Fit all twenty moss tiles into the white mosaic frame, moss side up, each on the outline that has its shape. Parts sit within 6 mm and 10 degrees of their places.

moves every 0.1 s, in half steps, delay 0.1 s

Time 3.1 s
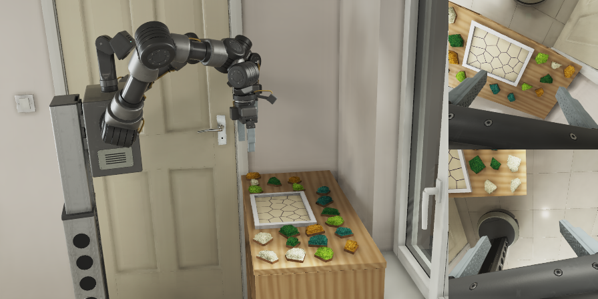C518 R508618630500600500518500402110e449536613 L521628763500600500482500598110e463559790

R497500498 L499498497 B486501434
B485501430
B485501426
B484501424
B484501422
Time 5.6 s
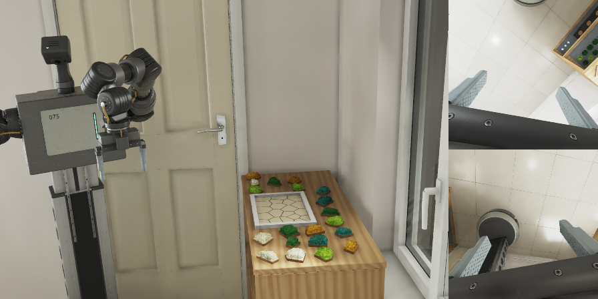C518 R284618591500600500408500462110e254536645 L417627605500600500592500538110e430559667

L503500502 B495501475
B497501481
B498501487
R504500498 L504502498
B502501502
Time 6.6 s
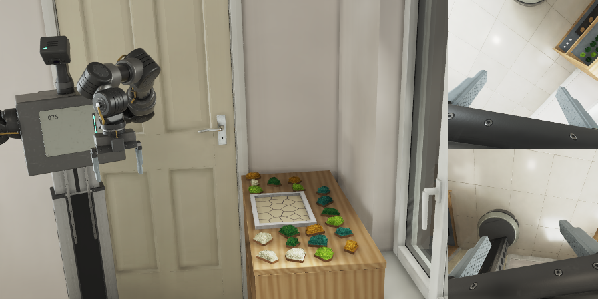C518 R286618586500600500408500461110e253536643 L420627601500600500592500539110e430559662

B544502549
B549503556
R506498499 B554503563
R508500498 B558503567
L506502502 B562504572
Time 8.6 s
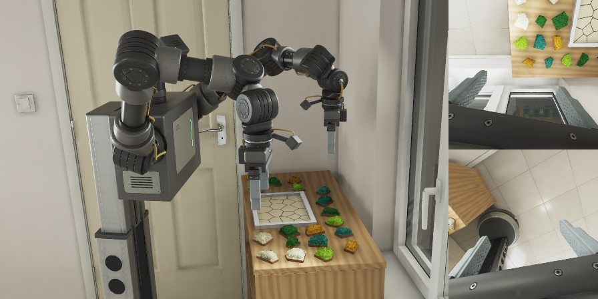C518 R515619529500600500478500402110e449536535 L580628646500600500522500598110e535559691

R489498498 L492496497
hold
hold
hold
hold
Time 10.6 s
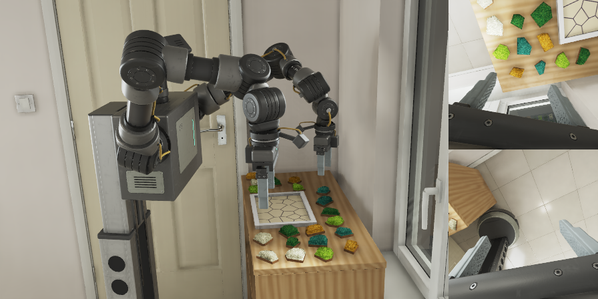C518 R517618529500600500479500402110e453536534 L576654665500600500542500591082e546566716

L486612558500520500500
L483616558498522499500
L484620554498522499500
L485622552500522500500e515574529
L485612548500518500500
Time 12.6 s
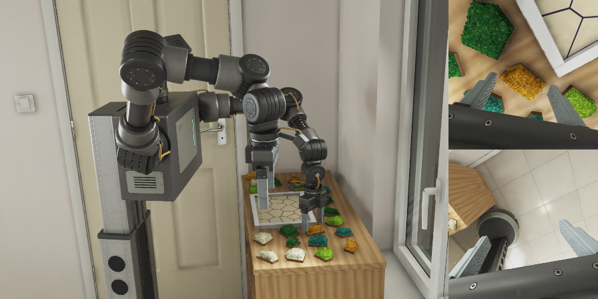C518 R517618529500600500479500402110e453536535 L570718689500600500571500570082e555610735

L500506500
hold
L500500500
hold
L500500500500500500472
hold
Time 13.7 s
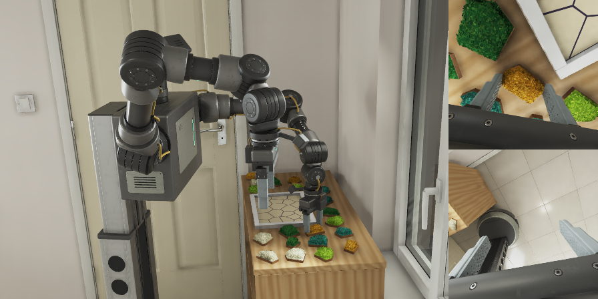C518 R517618529500600500479500402110e453536535 L570720689500600500571500570065e555613735

L502474501
L503466502500502500500
L497460508500510500500
L491460518500522500500
L482466534500542500500
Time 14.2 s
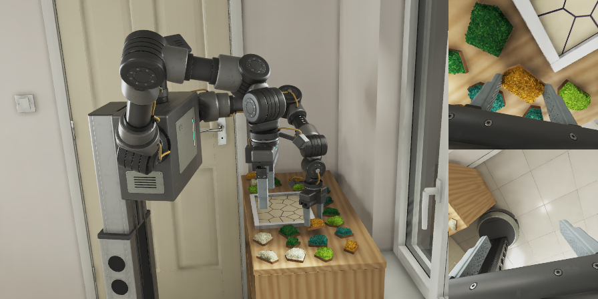C518 R517618529500600500479500402110e453536535 L571713689500600500573500568065e554608737

L474476550500562500500
L470488564500578500500e483488563
L466496573502586501500e479496572
L464500577502592501500e472510582
L464500577500594500500e468506582
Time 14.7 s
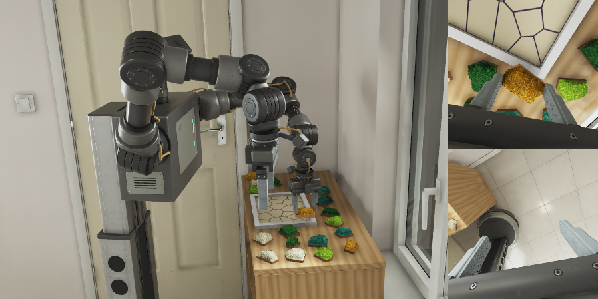C518 R517618529500600500479500402110e453536535 L564707703500600500599500516065e551602752

L464500577500592500500e461514585
L463498578500594500500e458508578
L461500577502592501500e456508574
L462498576502592501500e451510575
L462498576500594500500e446510572
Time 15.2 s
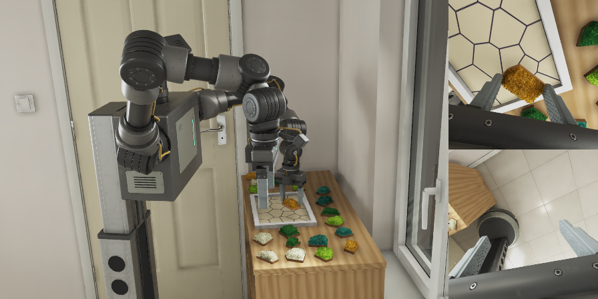C518 R517618529500600500479500402110e453536534 L554707724500600500576500435065e540605773

L463498574500594500500e444502566
L463500574500594500500e438508569
L462500576500594500500e431512569
L465498575500592500500
L465498575500592500500
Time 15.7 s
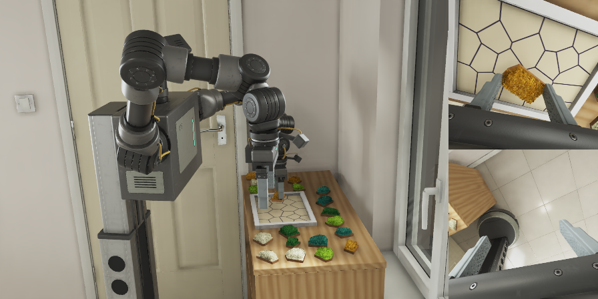C518 R517618529500600500479500402110e453536534 L545707742500600500508500400065e523607793

L462500576500594500500
L460502575500592500500
L464502565500584500500
L470504557501572498500
L479516539503552499500
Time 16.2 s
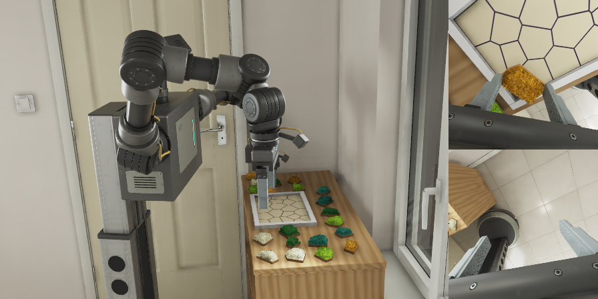C518 R517618529500600500479500402110e453536535 L535707762500600500431500428065e502609807

L488526526502532501500
L497520512500514500500
L499508504500504500500
hold
L498498499
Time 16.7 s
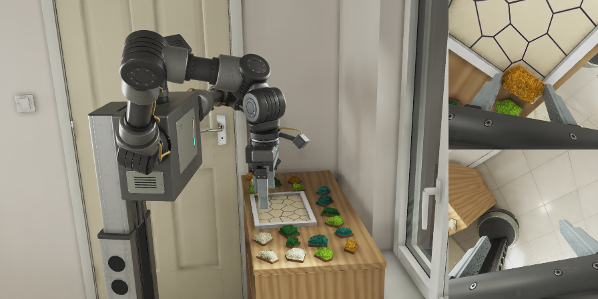C518 R517618529500600500479500402110e453536535 L531711770500600500411500455065e497610809

L498500499
L501506498500502500500
L499514497
L498520499
L500522500
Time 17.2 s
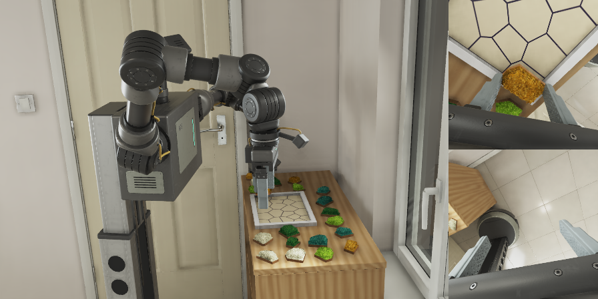C518 R517618529500600500479500402110e453536535 L531712770500600500410500456065e498611809

L500518500
L500516500
L497514501
L494512501
L496508502
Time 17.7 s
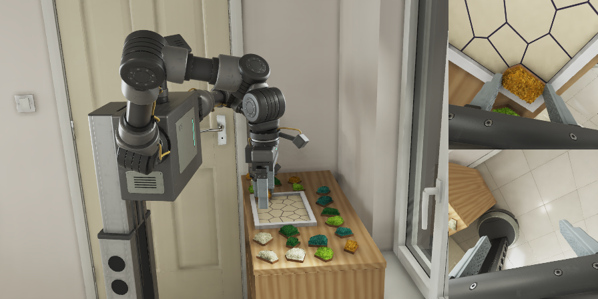C518 R517618529500600500479500402110e453536535 L531717770500600500410500456065e500612808

L497504501
L497502501
hold
hold
L500500500500500500514
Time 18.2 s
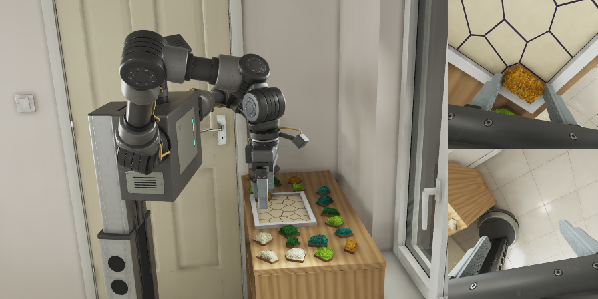C518 R517618529500600500479500402110e453536535 L530718770500600500410500456065e499612808

L500500500500500500508
hold
hold
hold
hold
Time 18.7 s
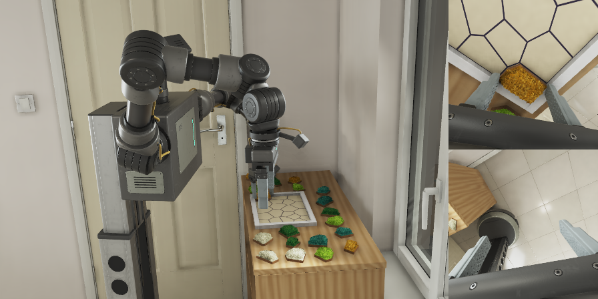C518 R517618529500600500479500402110e453536535 L530718770500600500410500456073e499612808

L500496500
L500490500
L500480500
L501472498
L508468496500498500500
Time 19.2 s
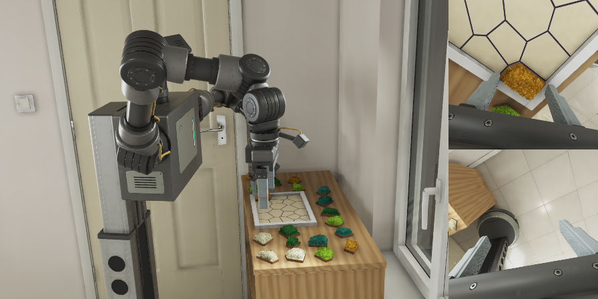C518 R517618529500600500479500402110e453536535 L530715770500600500410500456073e498612809

L515462491500494500500
L535466480500488500500
L556478463500480500500
L575490449500472500500
L587496437500466500500
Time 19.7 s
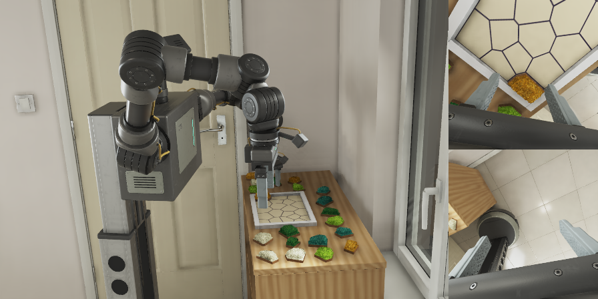C518 R517618529500600500479500402110e453536535 L539708764500600500416500446073e503610806

L593498432500462500500
L594500430500462500500
L593500432500464500500
L594496430500464500500
L594496430500462500500
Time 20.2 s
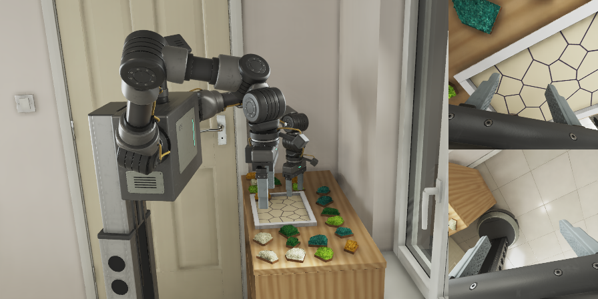C518 R517618529500600500479500402110e453536535 L562708748500600500436500423073e527610789

L591498431501462498500
L589500434499464497500e559502414
L577498445499470497500
L560498460501476498500
L539504473500484500500
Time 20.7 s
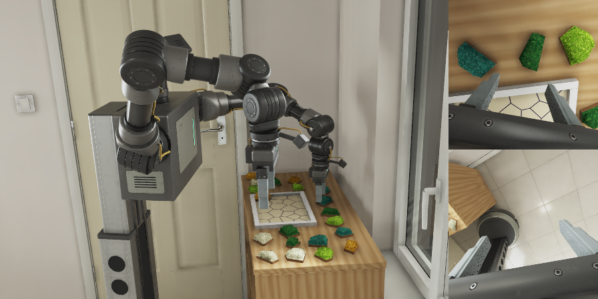C518 R517618529500600500479500402110e453536534 L587707729500600500467500406073e544611767

L522506485500492500500
L509504494
hold
hold
hold
L500508500498500499473
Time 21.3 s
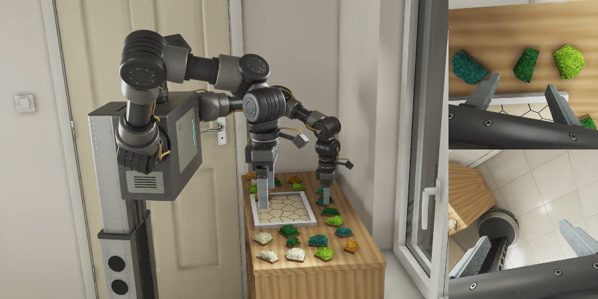C518 R517618529500600500479500402110e453536534 L591708726500600500472500404073e548612759

L500520500
L501530503500502500500
L501534503
L500536500
L500534500
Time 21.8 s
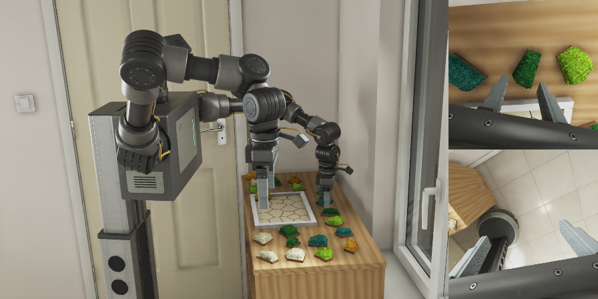C518 R517618529500600500479500402110e453536534 L591715727500600500472500404046e548616759

L497526501
L497516501
L500508500
hold
hold
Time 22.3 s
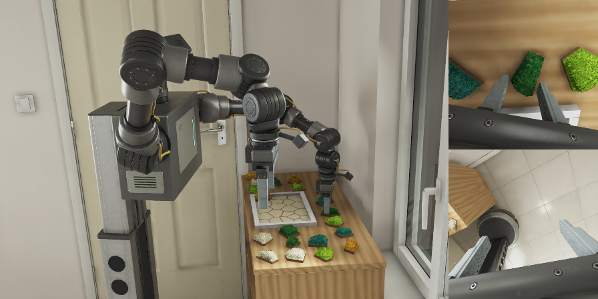C518 R517618529500600500479500402110e453536534 L591720727500600500472500404046e548620757

hold
L498500499500500500472
hold
hold
hold
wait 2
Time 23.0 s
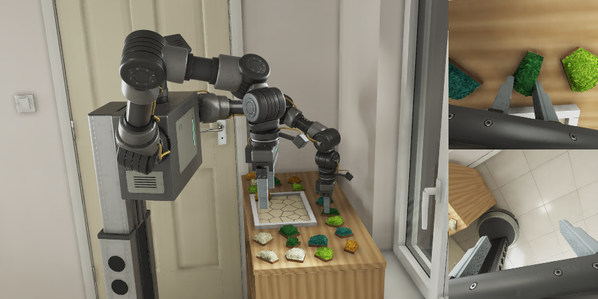C518 R517618529500600500479500402110e453536534 L591720726500600500472500404030e548620757

L500494500
L500486500
L500476500
L500470500
L496464502500494500500
L493458507500484500500
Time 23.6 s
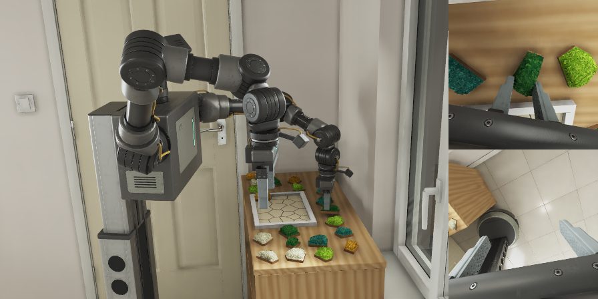C518 R517618529500600500479500402110e453536534 L591716726500600500472500404030e548617758

L485460516500466500500
L476472525500444500500
L465484535500422500500
L461494541499408502500
L460498546499400502500e469504551
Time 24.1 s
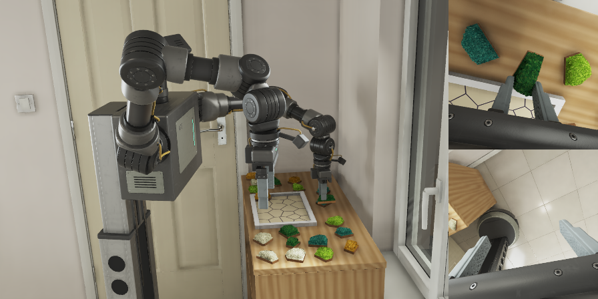C518 R517618529500600500479500402110e453536534 L586707731501600500512500401030e543614768

L461498544500398500500
L461498544500396500500
L459502545499398502500
L459502545499398502500
L459504547500396500500
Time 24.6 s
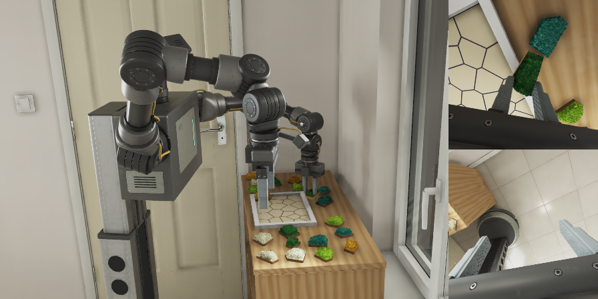C518 R517618529500600500479500402110e453536534 L577706742501600500582499443030e534616782

L460502546500398500500
L459500545499398502500e459496540
L459498545499398502500
L461498544500398500500
L461502544500398500500
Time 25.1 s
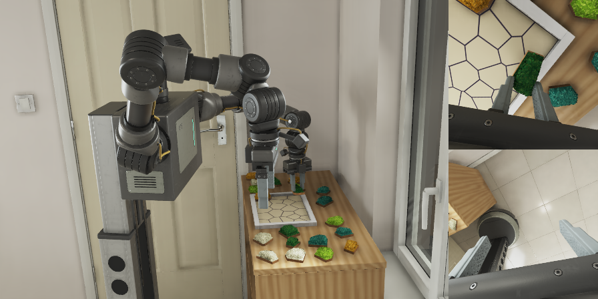C518 R517618529500600500479500402110e453536534 L565707756501600500590500543030e522617793

L463502545499398502500
L464500543499402502500
L467500538500412500500
L473508530500432500500
L481520521500454500500
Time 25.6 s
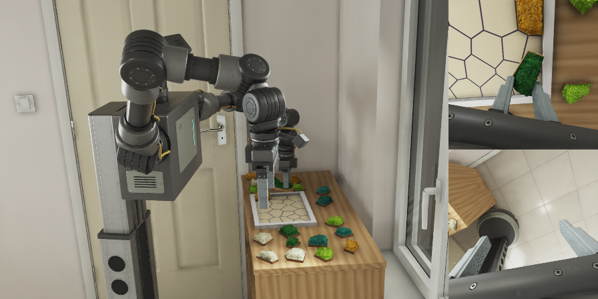C518 R517618529500600500479500402110e453536534 L555707767500600500522500598030e511617802

L491522511500476500500
L498512503500490500500
hold
L498500499
hold
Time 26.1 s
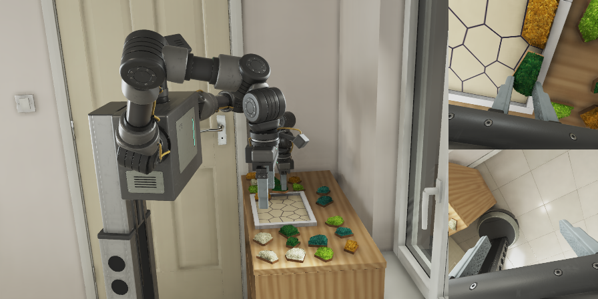C518 R517618529500600500479500402110e453536534 L552711770500600500499500600030e508618803

L498504499
L497510501500502500500
L497516501
L499518502
L499520502
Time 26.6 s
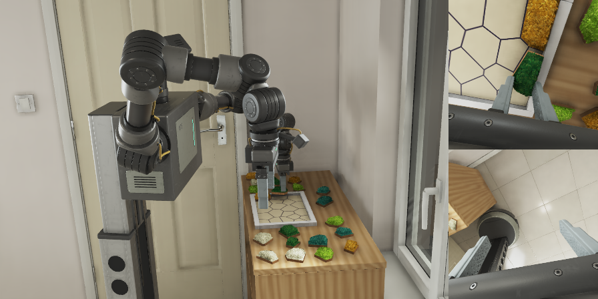C518 R517618529500600500479500402110e453536534 L552713770500600500500500600030e508618803

L499520502
L498516503
L495512504
L493510503
L496508502
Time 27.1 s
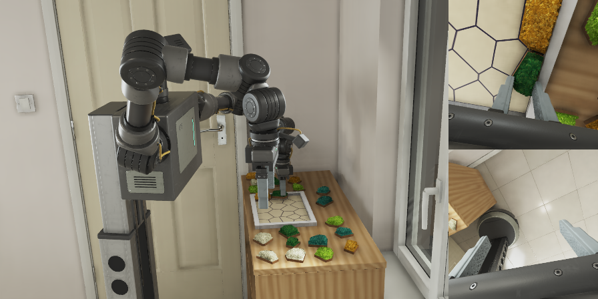C518 R517618529500600500479500402110e453536534 L551717771500600500500500600030e508620803

L499504502
L500502500
hold
hold
L500500500
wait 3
L500500500500500500515
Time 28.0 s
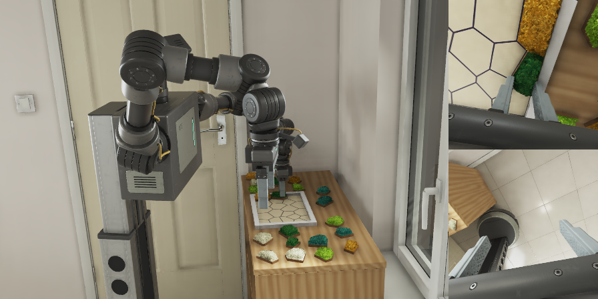C518 R517618529500600500479500402110e453536534 L551718771500600500500500600030e508620803

L500500500500500500508
hold
hold
L500500500
hold
L500496500
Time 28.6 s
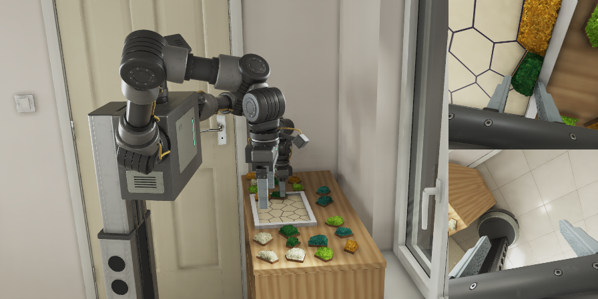C518 R517618529500600500479500402110e453536534 L551718771500600500500500600038e508620803

L499488502
L498480503
L498474503
L506468502
L517460504500502500500
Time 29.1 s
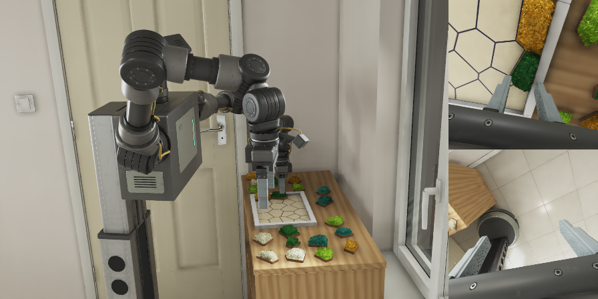C518 R517618529500600500479500402110e453536534 L551714772500600500500500600038e507619804

L536462507500506500500
L562476512500510500500
L586490516500514500500
L603496518500516500500
L612498519500518500500
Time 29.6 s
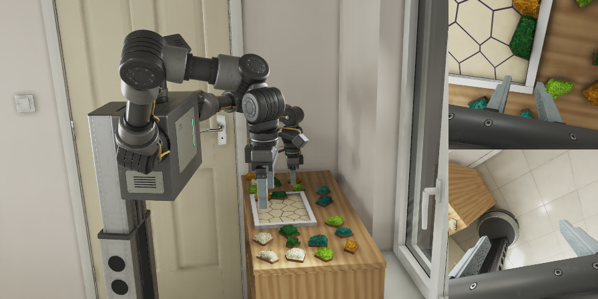C518 R517618529500600500479500402110e453536534 L563707774500600500507500600038e513618800

L614500520502518501500e586498425
L608502521503518499500e589488415
L601502521501516498500e585490403
L582502521501514498500e573500400
L559504515504510498500e558508411
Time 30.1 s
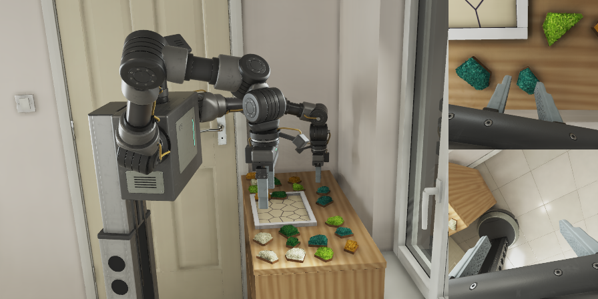C518 R517618529500600500479500402110e453536534 L592708779499600499523501597038e535618779

L535504509
L516504505
hold
hold
hold
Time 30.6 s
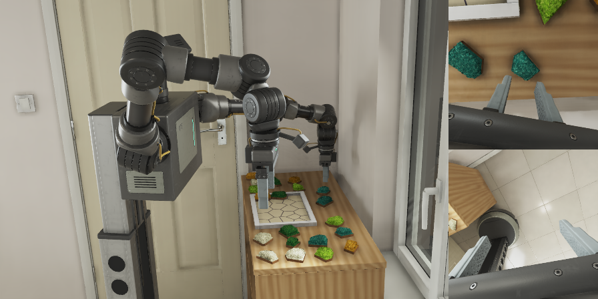C518 R517618529500600500479500402110e453536534 L600708781500600500527500596038e544620765

L500508500500502500523
L499518502
L498526503500502500500
L499532504
L499536504
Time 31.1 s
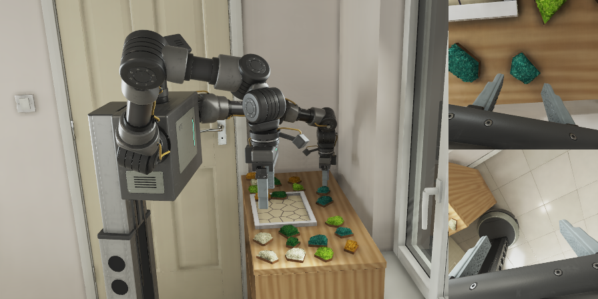C518 R517618529500600500479500402110e453536534 L600712782500600500528500596061e545622763

L499536502
L499528502
L500518500
L500508500
hold
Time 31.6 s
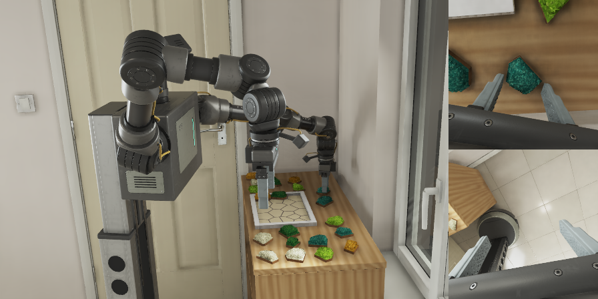C518 R517618529500600500479500402110e453536534 L600720782500600500528500596061e546629758

hold
hold
L500500500500500500472
hold
hold
hold
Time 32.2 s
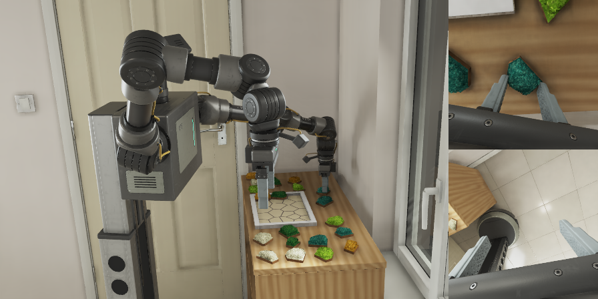C518 R517618529500600500479500402110e453536534 L600720782500600500528500596045e546630757

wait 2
L500494500
L497486501
L498478499
L500470500
L492466497500504500500
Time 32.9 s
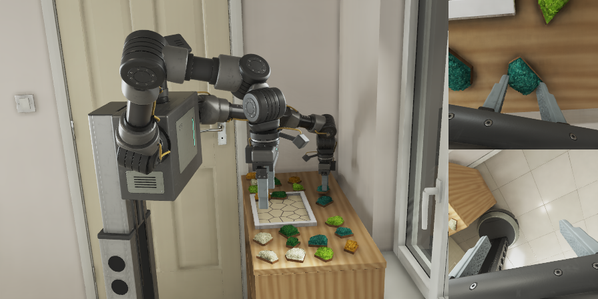C518 R517618529500600500479500402110e453536534 L600718782500600500528500596045e545627760

L482464495500508500500
L464464489498518499500
L442472476499528502500
L425480468499538502500
L412490459499548502500
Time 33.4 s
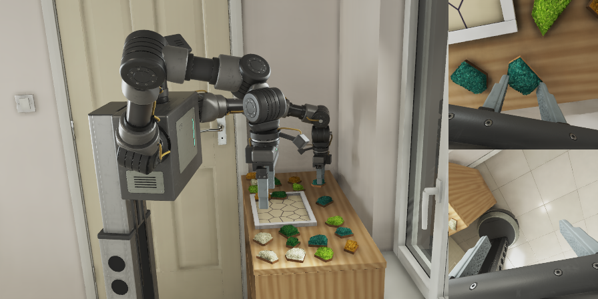C518 R517618529500600500479500402110e453536534 L593709779501600501540499592045e536618779

L403498455497552501500
L396500458497554501500
L394500461499554502500
L394500461499554502500
L400500463499550502500
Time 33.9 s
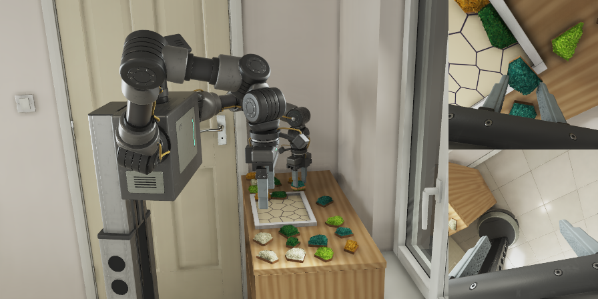C518 R517618529500600500479500402110e453536534 L567707769501600500578499563045e518616797

L410502465499546504500
L429510470499536504500
L451524480499524502500
L473526487499514502500
L489516495
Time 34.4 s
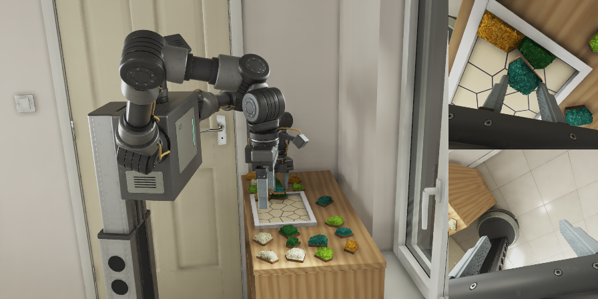C518 R517618529500600500479500402110e453536534 L547709761501600500595499531045e510616802

hold
hold
hold
L499504502
L499512502
L499518502
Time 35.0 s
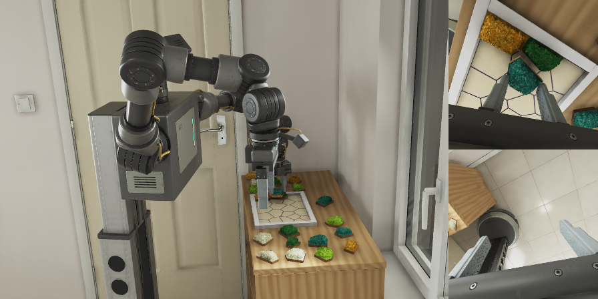C518 R517618529500600500479500402110e453536534 L545711760500600500596500529045e510617802

L499520502
L500518500
L500518500
L501514503
L501510506
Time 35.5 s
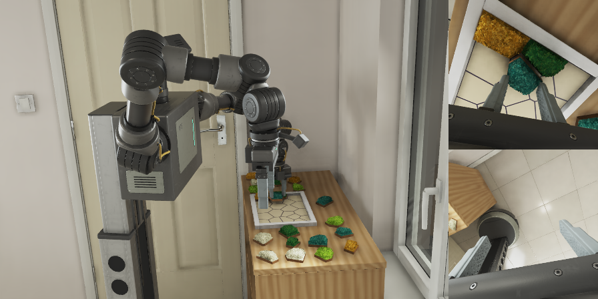C518 R517618529500600500479500402110e453536534 L545716760500600500596500529045e510619801

L501508506
L499508504
L499506502
hold
hold
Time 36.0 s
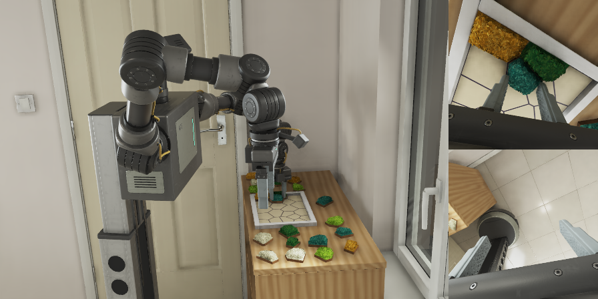C518 R517618529500600500479500402110e453536534 L545718761500600500596500529045e510620801

hold
L500502500500500500514
L500502500500500500504e503494499
L499496502
L500484500
L498476499
